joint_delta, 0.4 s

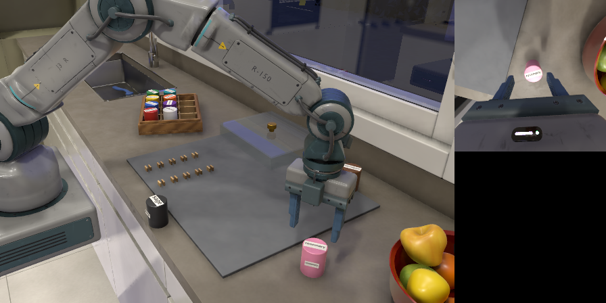R joints 51 45 7 78 -5 57 -68, 477 -445 98, 0 1 -100, 40 -91 -1, 69. Torso joints 613. Base. Camera 12 -847 563, 49 74 -46, 83 -56 0

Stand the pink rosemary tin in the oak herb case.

R504510499487499501495500 B500500500
